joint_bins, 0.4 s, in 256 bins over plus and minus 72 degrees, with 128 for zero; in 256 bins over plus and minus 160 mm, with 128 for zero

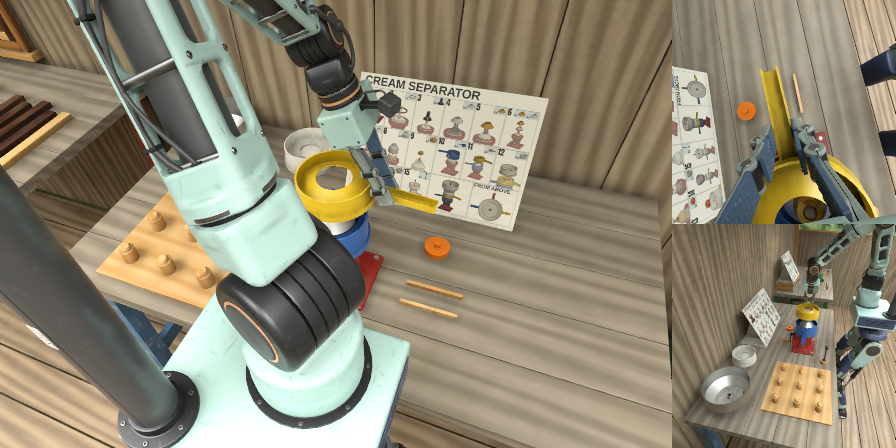R joints -70 27 -59 127 2 42 100, 382 17 269, 2 -38 -93, -100 -5 0, 22. Torso joints 408. Base. Camera -175 -155 815, 61 30 -73, 37 -92 -7

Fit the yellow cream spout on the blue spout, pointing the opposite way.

131 136 136 130 136 121 131 18 128 128 128 128
